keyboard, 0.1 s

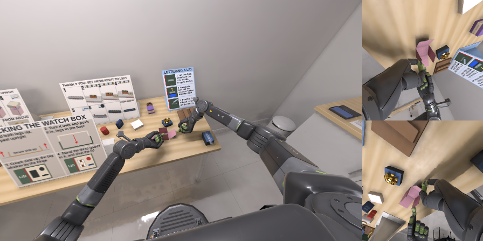R -34 568 470, -95 26 -19, 25 97 5, 0, tips 33 78 95, 29 110 121, 5 41 64, -10 38 59, -22 37 55. L -105 530 418, 68 -14 72, -9 -99 -11, 0, tips 33 -78 95, 28 -106 123, 5 -41 64, -10 -38 58, -22 -37 55. Base. Camera 654, 0 73 68, 100 0 0

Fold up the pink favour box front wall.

R> a2 s1 L> s1 index 0 -1 -1
